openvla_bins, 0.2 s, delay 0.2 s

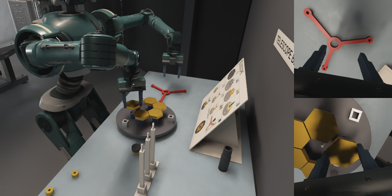R -62 27 911, 1 88 48, -98 10 -16, 57. L 140 -131 1177, -2 87 50, 99 9 -13, 69. Base. Camera 1382, 1 -87 -50

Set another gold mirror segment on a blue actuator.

128 132 130 128 128 128 109 128 128 128 128 128 128 160 128 128 128
